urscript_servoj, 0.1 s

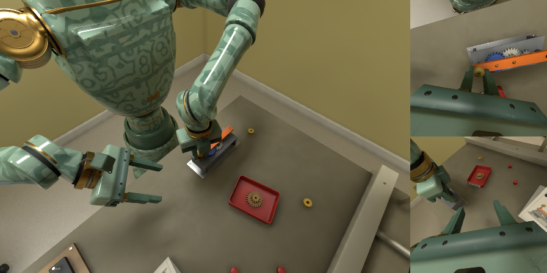R joints 49 74 -45 127 -114 50 -16, 484 -224 175, 51 58 -64, 75 -66 0, 66. L joints 107 -4 -113 79 -101 82 -151, 471 -65 89, 1 0 -100, 45 89 1, 22. Torso joints 286. Base. Camera 677 -265 588, -39 42 -82, 73 68 0
servoj([0.8470, 1.2943, -0.7806, 2.2163, -1.9891, 0.8800, -0.2777]) # right
rq_move(102) # right
servoj([1.8728, -0.0658, -1.9706, 1.3752, -1.7608, 1.4274, -2.6415]) # left
rq_move(205) # left
set_torso([0.286])
set_base([0.000, 0.000, 0.0000])

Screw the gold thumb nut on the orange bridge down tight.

servoj([0.8466, 1.2951, -0.7802, 2.2151, -1.9862, 0.8790, -0.2799]) # right
servoj([1.8691, -0.0645, -1.9739, 1.3744, -1.7624, 1.4242, -2.6505]) # left
rq_move(177) # left
set_base([0.000, 0.000, 0.0002])
